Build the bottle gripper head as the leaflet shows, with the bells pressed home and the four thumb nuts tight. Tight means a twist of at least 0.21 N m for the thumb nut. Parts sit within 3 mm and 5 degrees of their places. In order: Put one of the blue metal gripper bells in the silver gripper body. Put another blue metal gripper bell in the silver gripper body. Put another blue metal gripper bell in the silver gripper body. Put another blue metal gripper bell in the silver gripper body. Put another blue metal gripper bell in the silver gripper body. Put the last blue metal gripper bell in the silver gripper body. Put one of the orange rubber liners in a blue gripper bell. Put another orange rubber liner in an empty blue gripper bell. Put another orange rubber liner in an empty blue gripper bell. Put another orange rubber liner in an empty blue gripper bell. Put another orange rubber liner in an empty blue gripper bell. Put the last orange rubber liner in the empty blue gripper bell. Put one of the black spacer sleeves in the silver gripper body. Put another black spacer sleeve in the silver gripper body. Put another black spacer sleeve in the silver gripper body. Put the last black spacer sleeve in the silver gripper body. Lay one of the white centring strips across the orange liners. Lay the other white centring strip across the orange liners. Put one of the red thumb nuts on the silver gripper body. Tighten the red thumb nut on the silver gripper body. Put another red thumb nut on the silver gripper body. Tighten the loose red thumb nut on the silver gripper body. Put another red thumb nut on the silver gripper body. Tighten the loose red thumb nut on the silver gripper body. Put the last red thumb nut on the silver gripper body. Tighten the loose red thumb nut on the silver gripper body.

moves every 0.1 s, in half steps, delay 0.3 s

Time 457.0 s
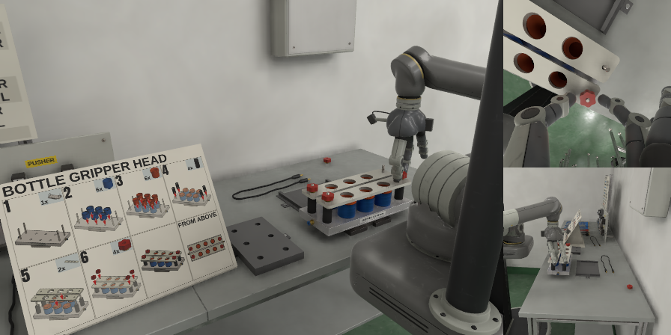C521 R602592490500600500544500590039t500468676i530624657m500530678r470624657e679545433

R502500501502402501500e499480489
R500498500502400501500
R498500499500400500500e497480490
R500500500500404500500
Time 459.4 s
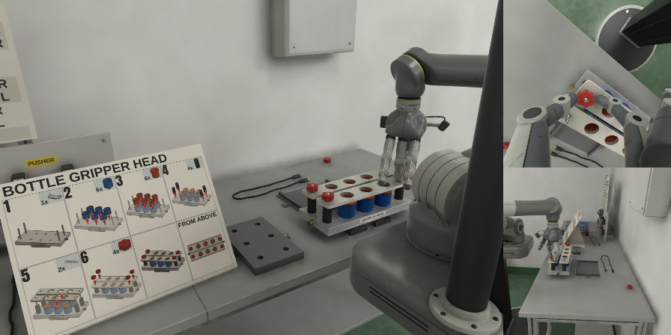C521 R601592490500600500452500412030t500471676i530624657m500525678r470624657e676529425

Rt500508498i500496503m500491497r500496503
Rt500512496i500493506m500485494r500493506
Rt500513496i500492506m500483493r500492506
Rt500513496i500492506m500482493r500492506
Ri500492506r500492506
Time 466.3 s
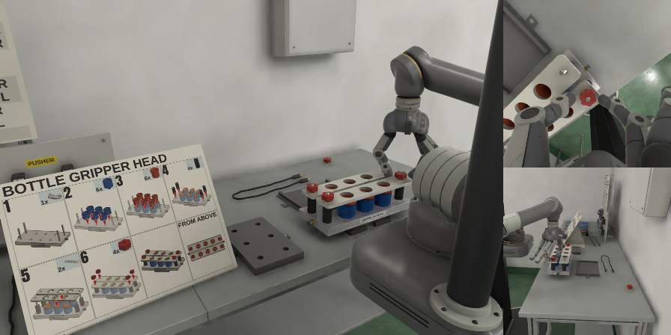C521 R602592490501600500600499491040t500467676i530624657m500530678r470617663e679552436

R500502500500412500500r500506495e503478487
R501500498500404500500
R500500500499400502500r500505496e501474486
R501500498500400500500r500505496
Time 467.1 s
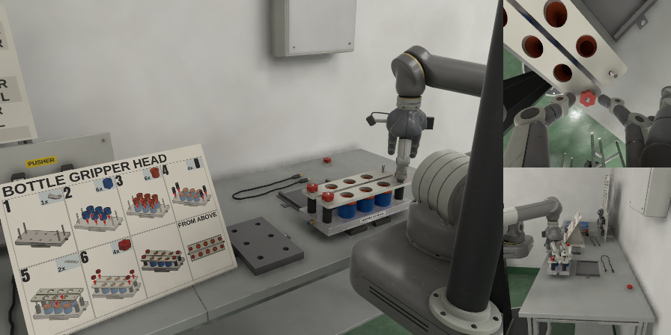C521 R602592490500600500519500598040t500467676i530624657m500530678r470622660e678541431

R500500500499404502500e497482490
R500502500500404500500
R500502500500406500500e499484492
R500502500500406500500
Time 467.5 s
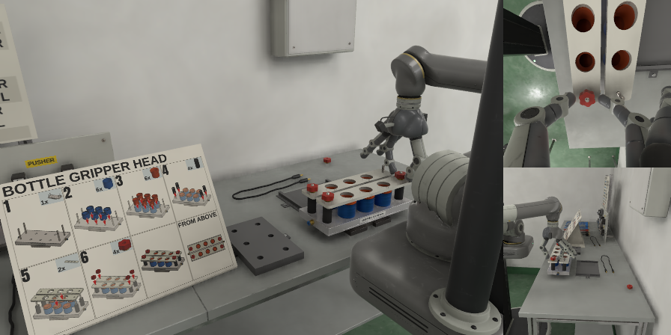C521 R602592490500600500447500585040t500467676i530624657m500530678r470624657e678537428

R502502501500410500500e499488492
R502502501500426500500
R500500500500450500500
R500500500500476500500
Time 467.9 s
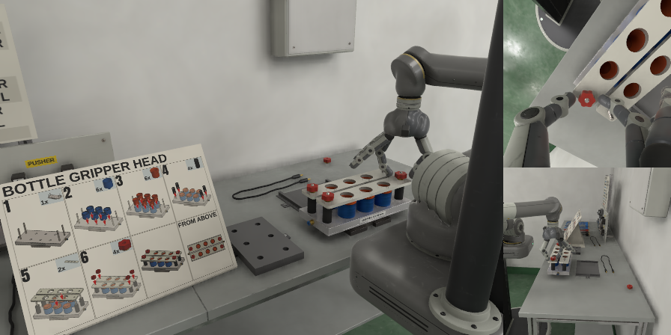C521 R602592490500600500404500528040t500467676i530624657m500530678r470624657e677533427

hold
R500500500
Rt500505500m500494500
hold
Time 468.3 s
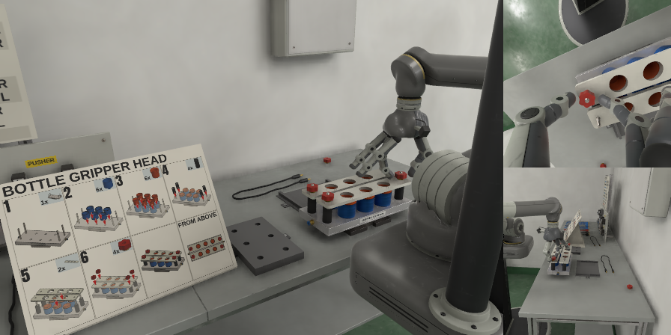C521 R602592490500600500400500496040t500467676i530624657m500530678r470624657e677531426

Rt500505500m500494500
Rt500505500m500494500
Rt500505500m500499500
Rt500501500m500496499
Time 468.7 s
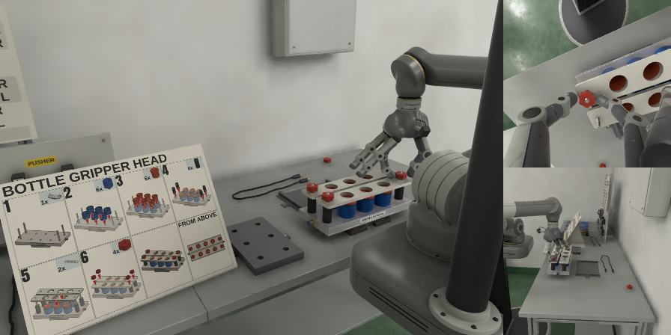C521 R602592490500600500400500496030t500472676i530624657m500525679r470624657e677531426

Rt500509497i500496503m500484494r500496503
Rt500516493i500493506m500472488r500493506
Rt500521492i500492506m500467485r500492506
Rt500520492i500492506r500492506
Rt500520492i500492506r500492506
Ri500492505r500492505
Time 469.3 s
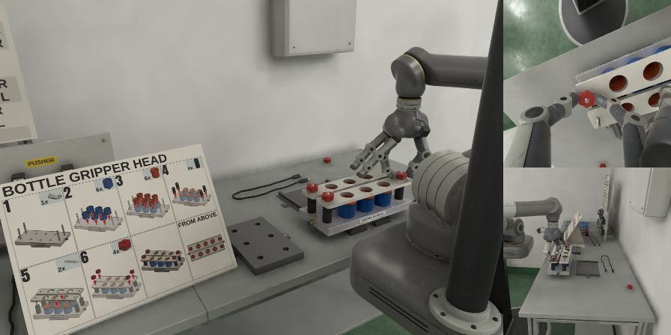C521 R602592490500600500400500497025t500475675i530620661m500523678r470620661e677532426

Ri500492505r500492505
R500498500500506500500i500492505r500492505
R500498500500522500500i500492505r500492505
R500498500500542500500i500492505r500492505e504512505
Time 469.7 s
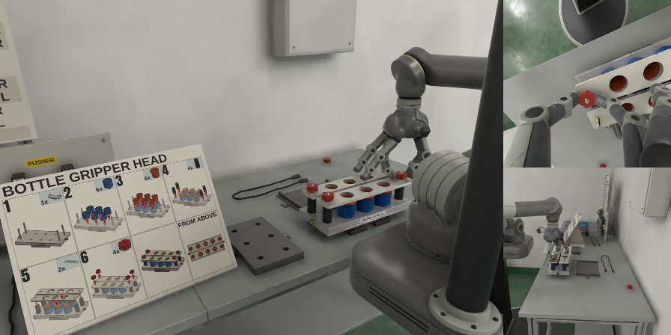C521 R602592490500600500400500497024t500475675i530609668m500523678r470610668e677532426

R500498500500566500500i500492504r500491504
R500500500500582500500e504514508
R498500499501588498500
R498498499500588500500e503518510
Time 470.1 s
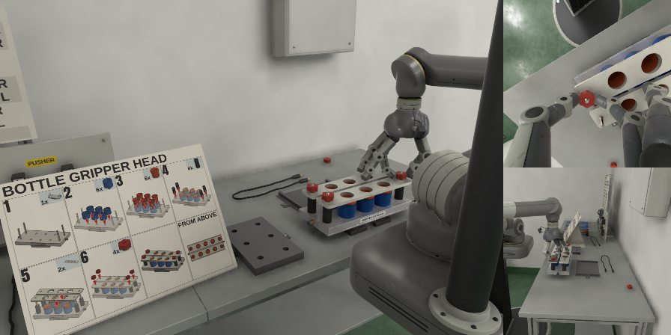C521 R602592490500600500402500520024t500475675i530600674m500523678r470600674e677534427

R497498500500588500500
R500500500500588500500e501520511
R500498500500588500500
R499498502500588500500e501520511
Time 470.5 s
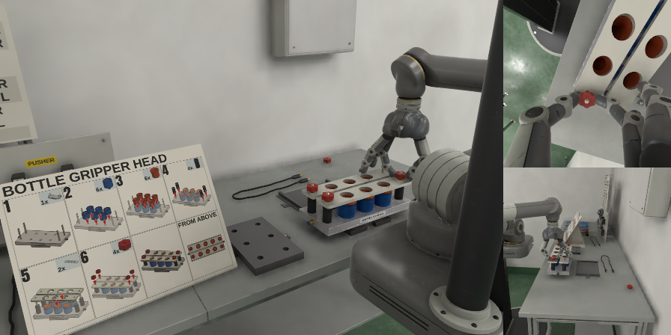C521 R602592490500600500436500577024t500475675i530596676m500523678r470595676e678537429

R499498502500588500500
R499498502500588500500e500522513
R499498502500586500500
R499498502500586500500e501524516
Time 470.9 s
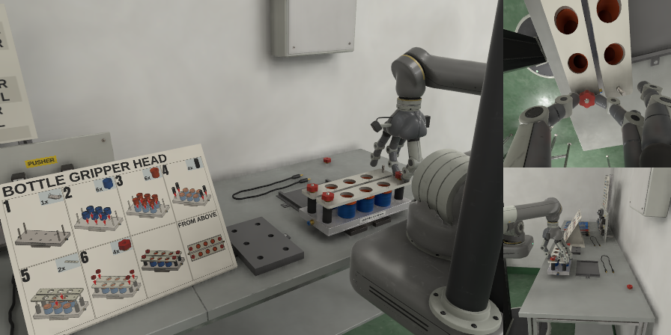C521 R602593490500600500499500600024t500475675i530596676m500523678r470595676e679542431

R499500502500588500500
R499500502500588500500
R500498500500588500500e499526514
R500498500500582500500
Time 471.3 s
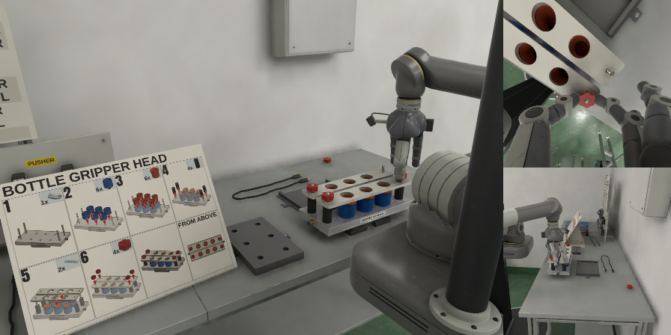C521 R602593490500600500561500579024t500475675i530596676m500523678r470595676e679547433

R499498502500566500500
R497498500500546500500
R497498500500522500500
hold
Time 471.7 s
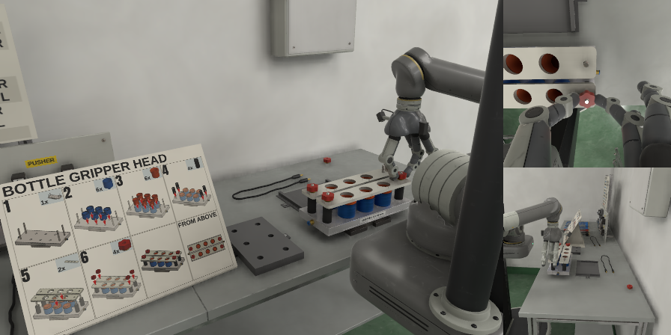C521 R602593490500600500596500527024t500475675i530596676m500522678r470595676e679552436

hold
R499498502500512500500e498510506
R499498502499524502500
R499498502499528502500
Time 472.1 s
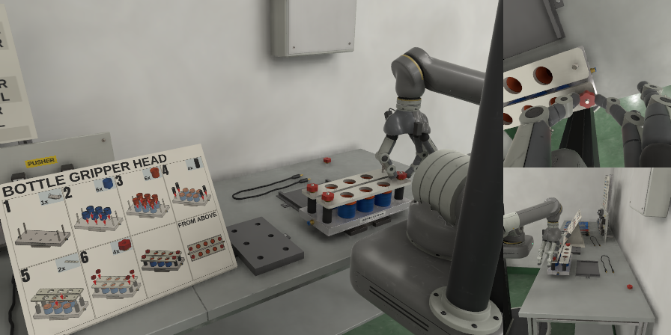C521 R602593490500600500599500512024t500475675i530596676m500523678r470595676e679553436

R497498500500528500500
R497498500500528500500
R498498499500528500500
R500498500500528500500
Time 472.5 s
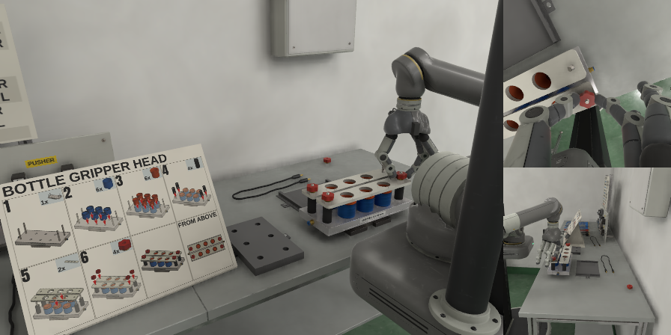C521 R602593490500600500600500492024t500476675i530596676m500523678r470595676e679555437

R500498500500526500500
R500498500500516500500
hold
hold
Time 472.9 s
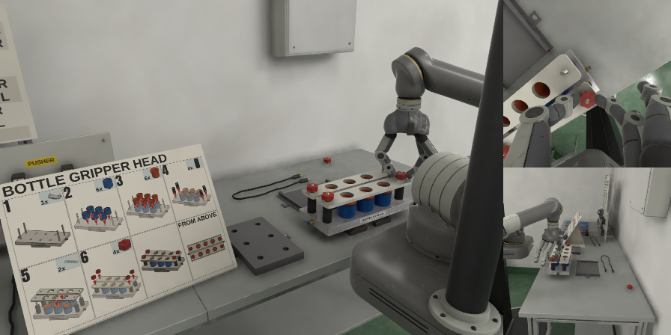C521 R602593490500600500596500474023t500476675i530596676m500523678r470595676e678557438

R499498502500514500500e499512507
R499498502500530500500
R500498500500536500500
R500498500500532500500
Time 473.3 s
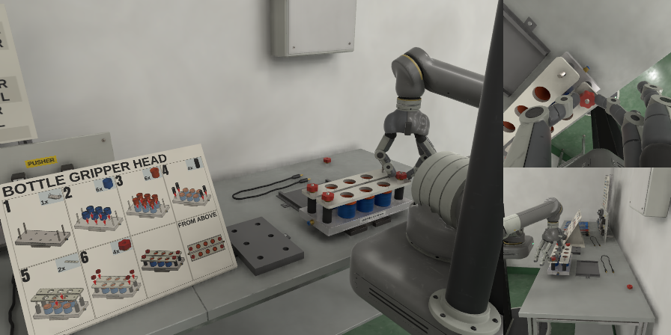C521 R602593490500600500595500468023t500476675i530596676m500522678r470595676e678558438

R499498502500520500500
hold
hold
R498498499500510500500
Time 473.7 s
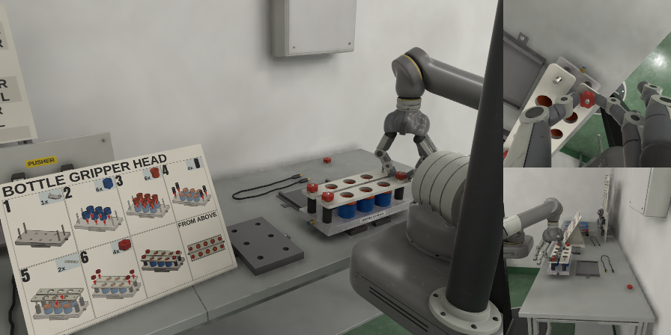C521 R602593490500600500585500447023t500476675i530596676m500522678r470595676e678560439

R498498499500520500500
R498498499500524500500
R498498499500522500500
R498498499500514500500
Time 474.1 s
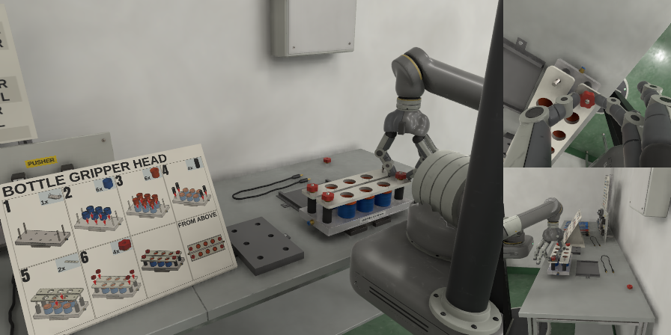C521 R602593490500600500582500442023t500476675i530596676m500523678r470595676e678560440

hold
hold
R499498502502512501500
R497498500502522501500
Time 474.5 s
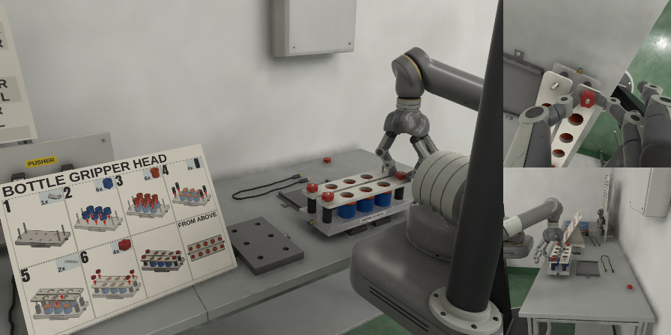C521 R602593490500600500574500433023t500476675i530596676m500523678r470595676e678561440

R498498499500524500500
R500498500500522500500e497512508
R500498500500514500500
hold
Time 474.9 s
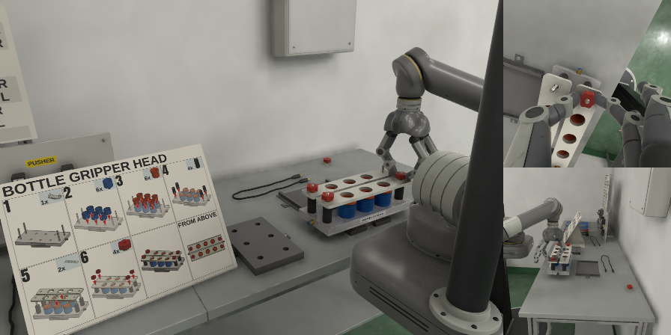C521 R602592490500600500567500426023t500476675i530596676m500523678r470595676e678562440

hold
R499498502500512500500
R499498502500522500500
R497498500500524500500
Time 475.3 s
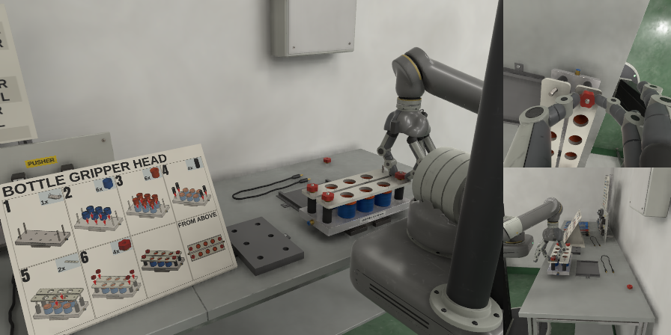C521 R602592490500600500561500421023t500476675i530596676m500523678r470595676e677563441

R497498500502524501500
R497498500502516501500
hold
hold
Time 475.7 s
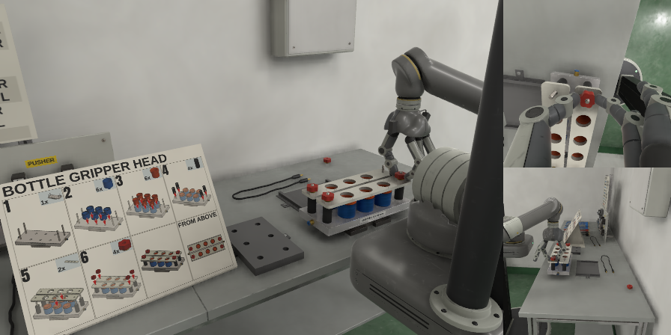C521 R602592490501600500550500413023t500476675i530596676m500523678r470595676e677565442

Rt500514495i500499500m500475490
Rt500505499m500491498
Rt500499500i500501500m500501500
Rt500498500i500501500m500502500
Rt500497499m500502499
R500500500t500496500m500503500
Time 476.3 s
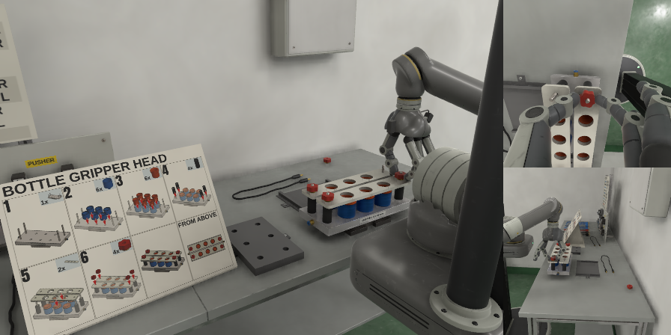C521 R602592490500600500546500411026t500475675i530595676m500524679r470595676e677565442

Rt500495500i500514492m500504499r500514493
Ri500518489m500504500r500520489
Ri500519488m500502500
Ri500516489r500515490
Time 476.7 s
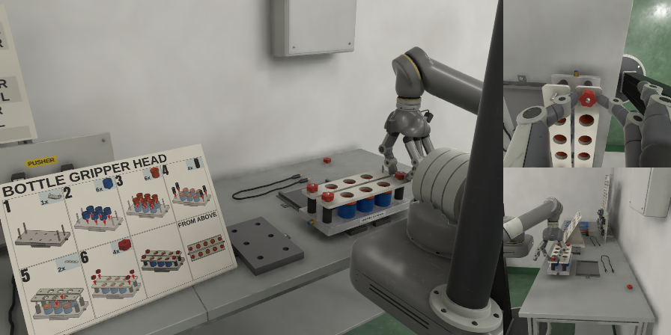C521 R602592490500600501546500411034t500471675i530599674m500528678r470598674e677565442

Rt500499501r500512491
Ri500506495
Ri500503497
Rr500502498
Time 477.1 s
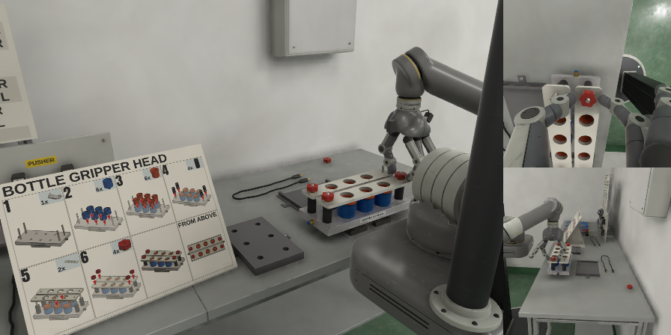C521 R602592490500600501546501411038t500469675i530622660m500530678r470621661e677565442

Ri500504496
hold
R500498500r500503497
R501494498r500503497
R500488500
R500484503500498500500
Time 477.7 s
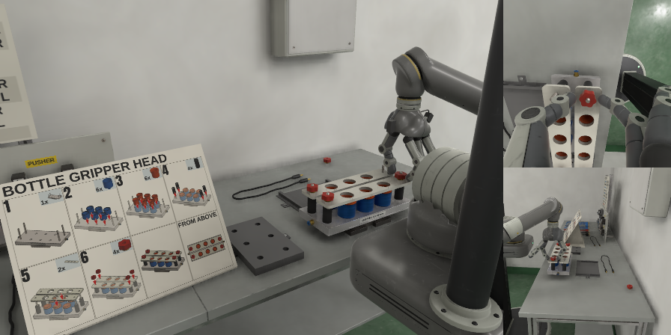C521 R602592490500600501546500411039t500468676i530622660m500530678r470622659e677565442

R499480507500490500500
R497476510500484500500
R493474515500476500500
R492474519500468500500
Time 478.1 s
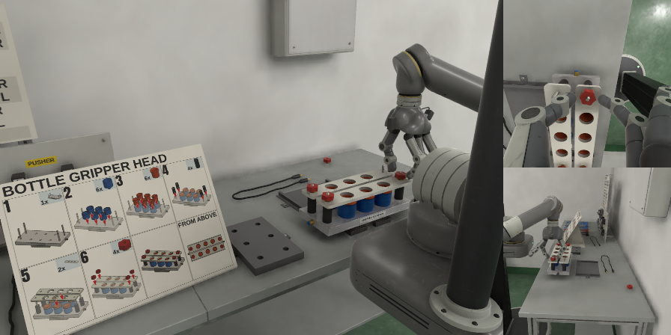C521 R602589491500600501547500412039t500468676i530622660m500530678r470622659e677562442

R494478521500464500500e495456504
R494484521500462500500t500497500m500502500
R493492522502462501500
R493500522502462501500m500502500
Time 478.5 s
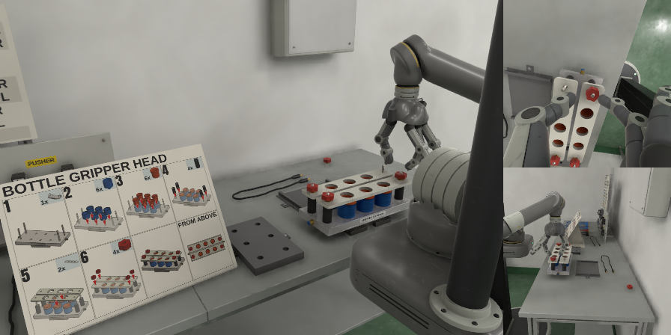C521 R601584494500600500564500423039t500468676i530622660m500530678r470622659e675553444

R496504522502462501500
R496506522502462501500
R494506521502464501500
R494506524502464501500
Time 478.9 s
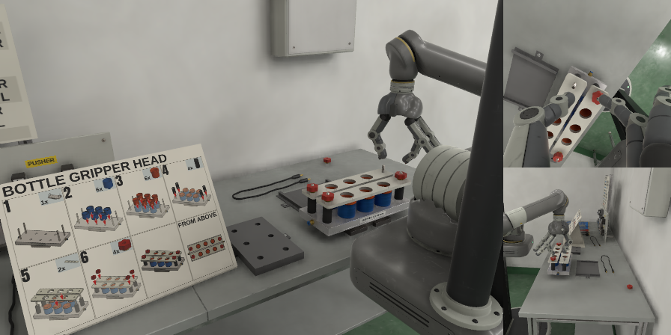C521 R599583499500600500584500446043t500465676i530622660m500532678r470622659e674549446

R494506524502462501500e493498509
R496504522502462501500
R496504522502462501500
R497504520502462501500
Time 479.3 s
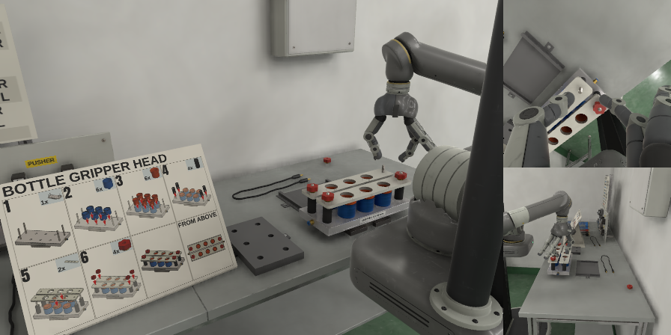C521 R598584504499600501596501472044t500465676i530622660m500532678r470622659e673547447

R496506522503462500500
R496504522503462500500e493496509
R494504521502464501500
R493508522502464501500
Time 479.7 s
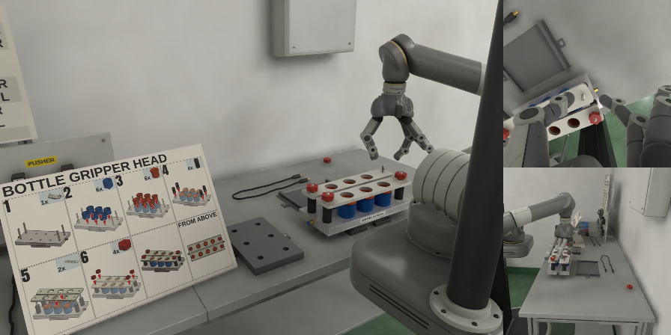C521 R597585509498600501600502502044t500465676i530622660m500532678r470622659e671545449

R493508522503462500500
R494506521503462500500
R496504522502462501500
R494506524502462501500e493500512
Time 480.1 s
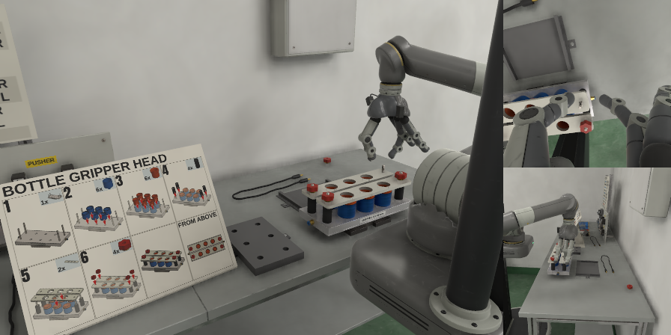C521 R596587514497600502595502531044t500465676i530622660m500532678r470622659e669543451

R494506524503462500500
R494506521503462500500
R494504521503464500500
R494504524504464501500
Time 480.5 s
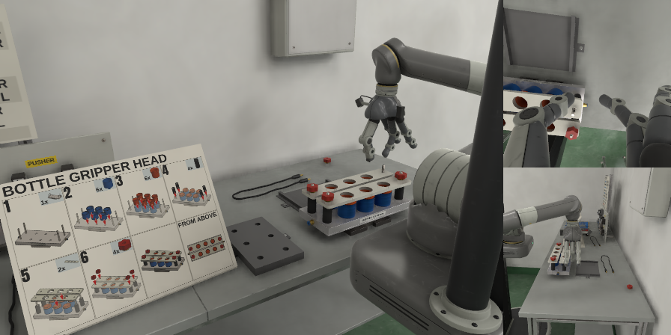C521 R594588519496600502582502558044t500465676i530622660m500532678r470622659e667542454

R494504524504462501500e493500512
R496504522503462500500
R496506522503462500500
R493506522503462500500
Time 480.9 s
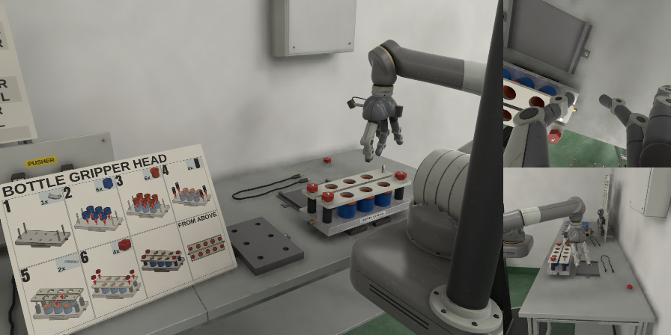C521 R593589524496600503562500579044t500465676i530622660m500532678r470622659e666540456

R494504521503462500500e489500511
R496504522503462500500
R496504522503464500500
R494504521503464500500
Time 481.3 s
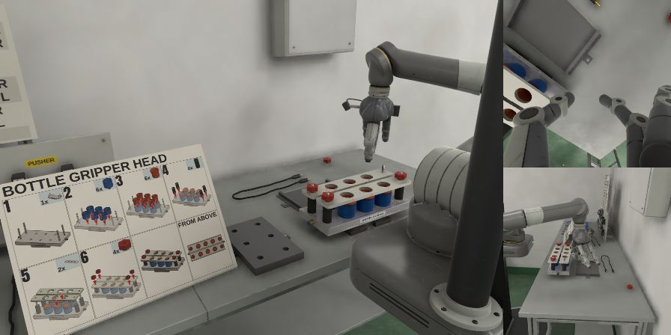C521 R592590529495600503536499593044t500465676i530622660m500532678r470622659e663539458

R493506522504462501500
R493506522504462501500e491502511
R496506522503462500500
R494508524504462498500
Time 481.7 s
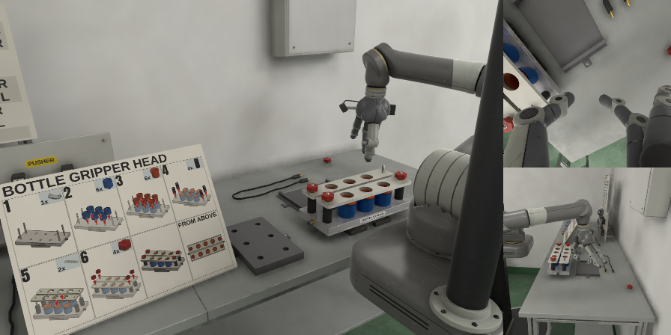C521 R591591534494600503507497600044t500465676i530622660m500532678r470622659e661537460

R494506524504464498500
R496506522503464500500e491504511
R496506522504462501500
R493506522506462499500
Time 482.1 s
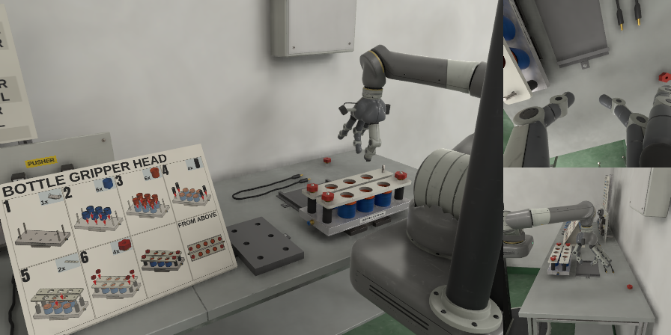C521 R589593539494600504478495597044t500465676i530622660m500532678r470622659e658536463

R492504519504462498500
R492504519504462498500e489500514
R493506522504464498500
R494506524503464500500
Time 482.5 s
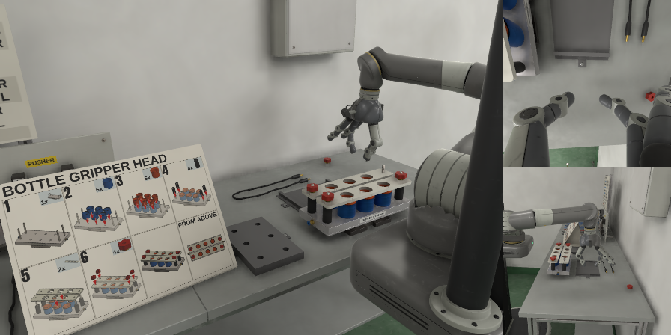C521 R588594544493600505450492586044t500465676i530622660m500532678r470622659e655536466

R496504522504462501500
R496504522506462499500
R496506522504462498500e487504513
R492506527504462498500
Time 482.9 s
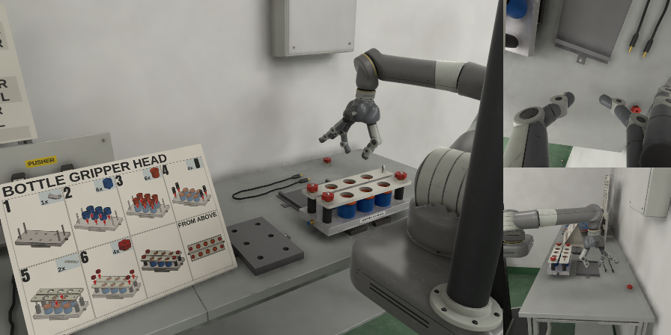C521 R587596549492600505427491568044t500465676i530622660m500532678r470622659e653536469

R493510532506464499500
R495512536506464499500
R493514538506462499500
R491516541506462499500e478514521
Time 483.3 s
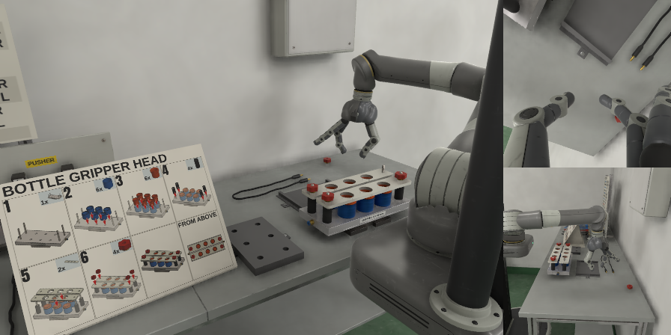C521 R585597555491599505410490543044t500465676i530622660m500532678r470622659e649536472

R489516540506464499500
R489516540507464498500
R489516540508462499500
R488514541508462499500e473516522
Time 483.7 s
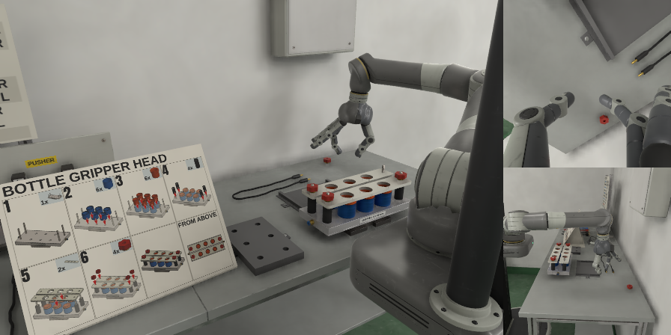C521 R583600563490599506402489515044t500465676i530622660m500532678r470622659e644539477

R491514541507464498500
R493514542507462498500
R491512541507462498500
R491512541507464498500
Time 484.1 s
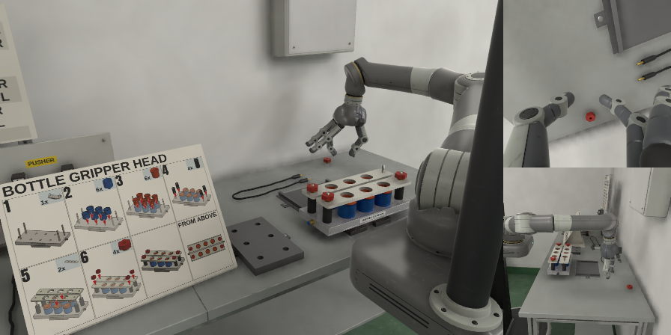C521 R581604572489599508402490486044t500465676i530622660m500532678r470622659e637541482

R489514540508464499500
R487516540508462499500e466522521
R488516541507464498500
R487516540507466498500
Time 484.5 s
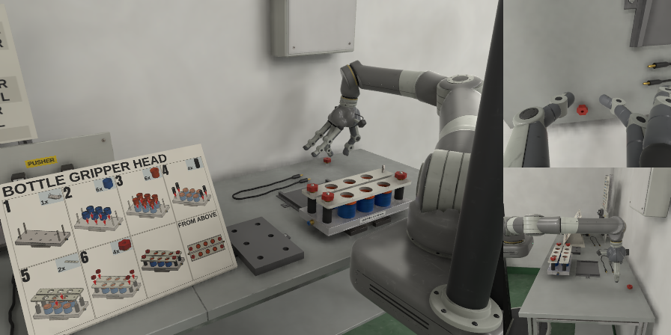C521 R579607582488599509410493458044t500465676i530622660m500532678r470622659e629543487

R488516539507466498500
R491516538507468498500
R490516535505474496500
R490512530505478496500
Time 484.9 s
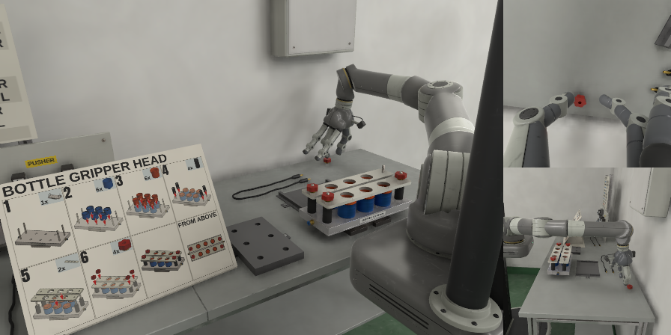C521 R576610590486599509425496434044t500465676i530622660m500532678r470622659e618547492

R494510521504484498500
R497506513504490498500
R499502507
hold
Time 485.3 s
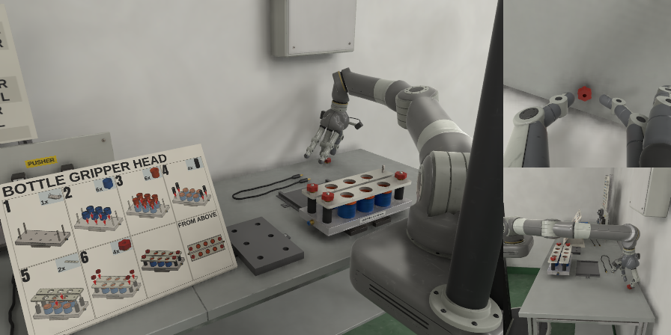C521 R574613598486598510440499420044t500465676i530622660m500532678r470622659e606550495

R500500500
hold
hold
hold
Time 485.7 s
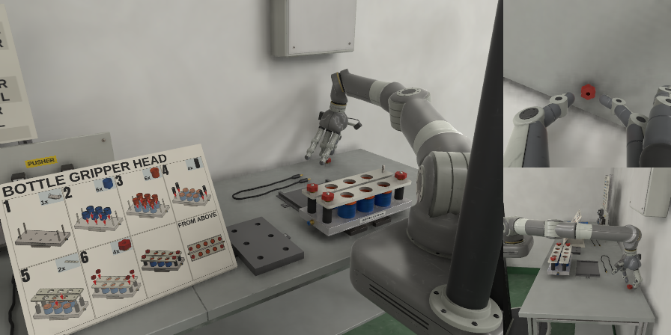C521 R574614599486598511442501419044t500465676i530622660m500532678r470622659e606551495

R500502500
R499506502
R497510500
R497512498
R500512497
